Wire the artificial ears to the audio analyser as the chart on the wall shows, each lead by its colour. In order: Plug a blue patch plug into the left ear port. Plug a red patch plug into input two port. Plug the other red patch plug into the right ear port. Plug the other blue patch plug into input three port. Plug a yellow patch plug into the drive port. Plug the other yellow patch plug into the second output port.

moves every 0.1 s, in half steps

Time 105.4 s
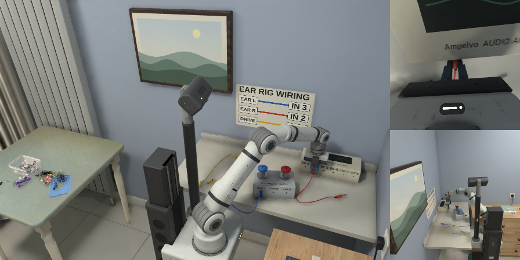C532 R639782578499600499590501457013e561697535

R506500516
R506502518
R506502516
R506502516
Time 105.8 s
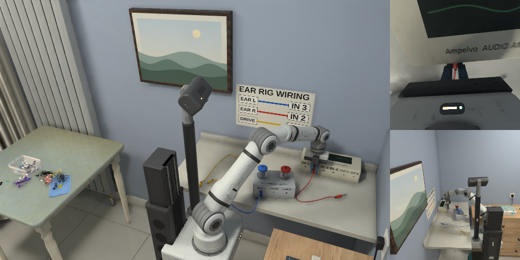C532 R639782580499600499590501457013e562698536

hold
R505502514
R505502512
R505502512
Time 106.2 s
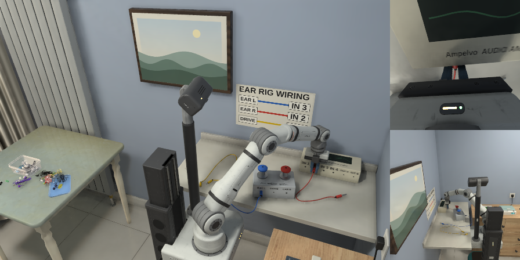C532 R640782581499600499590501457013e563699536

R505502514
hold
R507502514
hold
